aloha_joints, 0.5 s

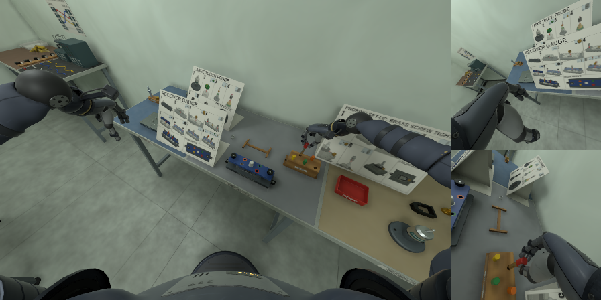R joints 71 63 -85 77 97 -41 -20, 612 -392 152, 0 0 -100, 89 46 0, 10, tips 15 34 124, 24 59 125, 6 58 125, -9 41 59, -21 40 54. L joints 78 75 -67 116 65 -78 51, 518 359 333, 0 0 -100, -99 -17 0, 73, tips 15 -3 125, 24 -91 126, 6 -91 126, -10 -40 66, -21 -39 59. Torso joints 823. Base. Head 0 50. Camera 127 0 680, 64 0 -76, 0 -100 0
[1.370, 1.316, -1.161, 2.032, 1.131, -1.365, 0.882, 0.76, 0.015, -0.003, 0.125, 0.024, -0.091, 0.126, 0.006, -0.091, 0.126, -0.010, -0.040, 0.066, -0.021, -0.039, 0.059, 1.247, 1.096, -1.491, 1.342, 1.685, -0.716, -0.347, 0.10, 0.015, 0.034, 0.124, 0.024, 0.059, 0.125, 0.006, 0.058, 0.125, -0.009, 0.041, 0.059, -0.021, 0.040, 0.054, 0.823, 0.000, 0.000, 0.000, -0.001, 0.871]

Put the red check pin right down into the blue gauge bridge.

[1.371, 1.317, -1.160, 2.032, 1.132, -1.366, 0.881, 0.76, 0.015, -0.003, 0.125, 0.024, -0.092, 0.126, 0.006, -0.092, 0.126, -0.010, -0.040, 0.066, -0.021, -0.039, 0.059, 1.255, 1.038, -1.433, 1.437, 1.871, -0.923, -0.786, 0.00, 0.016, 0.046, 0.120, 0.023, 0.052, 0.122, 0.006, 0.052, 0.122, -0.010, 0.042, 0.056, -0.021, 0.041, 0.051, 0.822, 0.000, 0.000, 0.000, 0.000, 0.871]
